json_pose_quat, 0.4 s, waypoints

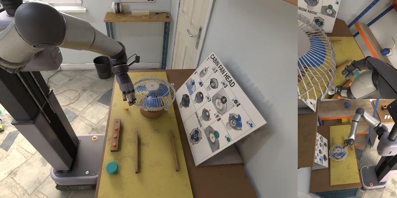R 436 -168 157, 0 0 -100, 32 -95 0, 24, tips 13 21 104, 19 58 105, 6 58 105, -8 34 55. Base. Camera 484 -657 630, 4 72 -69, 100 -5 1
{"arm": {"position": [0.436, -0.168, 0.157], "rotation": [0.003, 0.986, 0.165, 0.000], "gripper": 0.024, "thumb": [0.013, 0.021, 0.104], "index": [0.019, 0.058, 0.105], "middle": [0.006, 0.058, 0.105], "ring": [-0.008, 0.034, 0.055]}, "base": [0.000, 0.000, 0.000]}

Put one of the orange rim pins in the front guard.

{"arm": {"position": [0.438, -0.168, 0.165], "rotation": [-0.001, 0.986, 0.165, 0.002], "gripper": 0.023, "index": [0.020, 0.058, 0.105]}}
